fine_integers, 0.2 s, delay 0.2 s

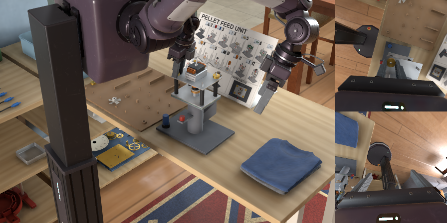R 271 -440 1208, -36 17 -92, -73 -67 16, 110. L 361 84 1022, -9 16 -98, 91 41 -1, 23. Base. Camera -537 -1253 1914, 45 70 -55, 84 -55 -1
27090,-44005,120773,-27882,12772,6458,11000,36052,8373,102225,-16203,-25011,-1294,2299,0,0,0

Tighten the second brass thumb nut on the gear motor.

27072,-43890,120837,-27893,12783,6465,11000,35950,8713,102214,-24673,-16188,-216,3846,-2,9,7
